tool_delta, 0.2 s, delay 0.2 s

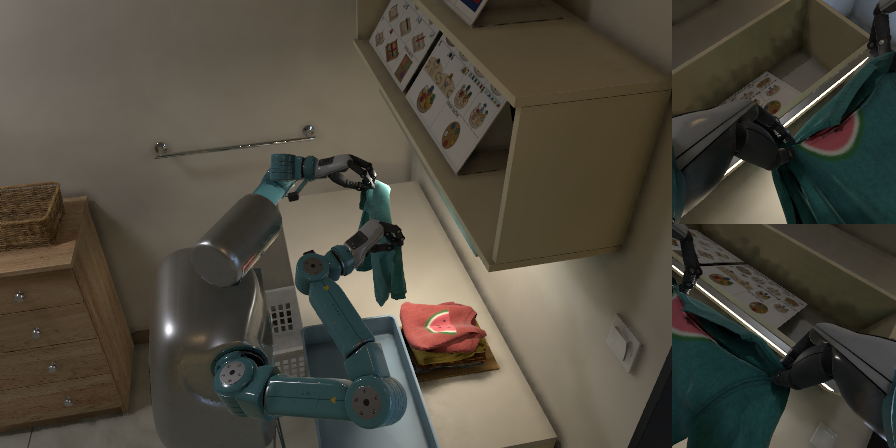R 104 845 1062, 70 56 44, 48 -83 30, 0, tips 13 38 126, 18 49 125, 5 49 126. L 54 848 1293, 80 59 -12, -58 81 8, 2, tips 13 -39 123, 22 -55 125, 5 -57 124. Base. Camera 1378, -2 60 80, 100 3 0

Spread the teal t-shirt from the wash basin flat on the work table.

R500500500500500500500t504523491i502488495m500494497 L500500500500500500498t503486495i499509497m500504498 B493519500
